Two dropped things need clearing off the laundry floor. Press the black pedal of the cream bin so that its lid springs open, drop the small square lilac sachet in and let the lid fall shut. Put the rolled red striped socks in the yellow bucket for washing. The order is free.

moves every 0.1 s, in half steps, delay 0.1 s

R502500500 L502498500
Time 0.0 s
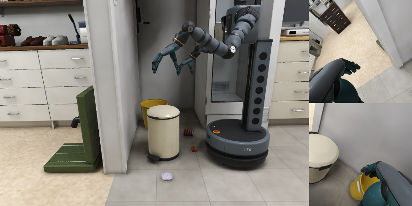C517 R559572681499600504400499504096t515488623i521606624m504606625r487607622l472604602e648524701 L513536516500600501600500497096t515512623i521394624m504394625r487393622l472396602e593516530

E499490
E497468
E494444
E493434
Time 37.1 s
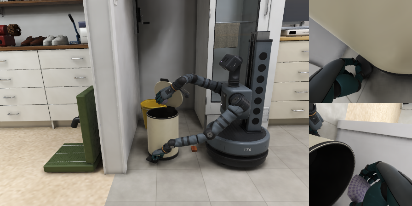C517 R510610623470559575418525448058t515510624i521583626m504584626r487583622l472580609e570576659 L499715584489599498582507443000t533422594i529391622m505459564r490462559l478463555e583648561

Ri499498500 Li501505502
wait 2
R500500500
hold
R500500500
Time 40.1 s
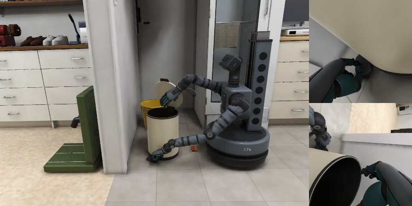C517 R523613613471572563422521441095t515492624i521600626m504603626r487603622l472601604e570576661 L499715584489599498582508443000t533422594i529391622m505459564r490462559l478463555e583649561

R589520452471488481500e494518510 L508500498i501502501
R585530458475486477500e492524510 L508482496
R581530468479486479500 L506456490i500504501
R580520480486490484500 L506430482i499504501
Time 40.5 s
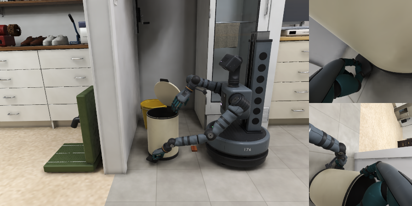C517 R543619602478587545431519430095t515492624i521600626m504603626r487603622l472601604e569580664 L500712583491600496582505443000t533422594i530391622m505459564r490462559l478463555e584649560

R572508492492494488500 L511424468i499504500
R558496501494496492500e504492508 L521432455i500498499
R540492503e506484508 L527444449i500496498
R520494501500498498500e504488504 L525456447i500495499
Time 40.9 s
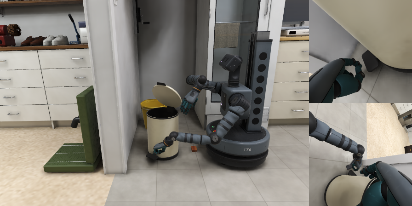C517 R557620600482591538436519426095t515492624i521600626m504603626r487603622l472601604e569581666 L503697575491599496582505443000t533422594i529394622m505459564r490462559l478463555e589651551

Re500498502 L519470454
L517480462i500499500
L513488474
L506494488
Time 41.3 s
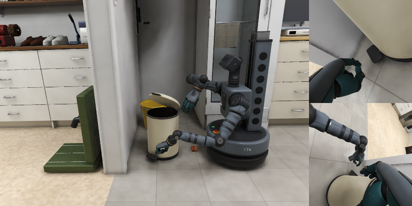C517 R559620600483591538437519425095t515492624i521600626m504603626r487603622l472601604e569579666 L507691566491600496582505443000t533422594i529390622m505459564r490462559l478463555e593652543

hold
hold
hold
hold
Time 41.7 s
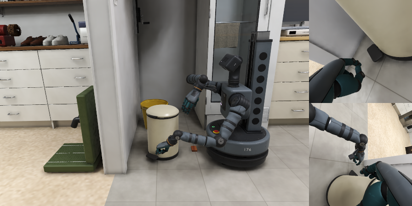C517 R559620600483591538437519425095t515492624i521600626m504603626r487603622l472601604e569579666 L508691565491600496582505443000t533422594i529390622m505459564r490462559l478463555e594652542

hold
hold
hold
hold
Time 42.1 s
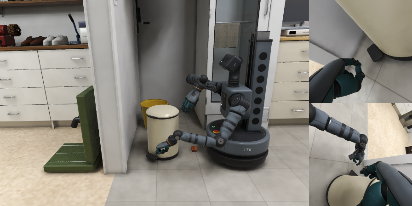C517 R559620600483591538437519425095t515492624i521600626m504603626r487603622l472601604e569579666 L508691565491600496582505443000t533422594i529390622m505459564r490462559l478463555e594652542

hold
hold
hold
hold
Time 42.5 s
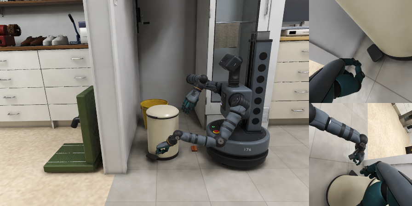C517 R559620600483591538437519425095t515492624i521600626m504603626r487603622l472601604e569579666 L508691565491600496582505443000t533422594i529390622m505459564r490462559l478463555e594652542

done
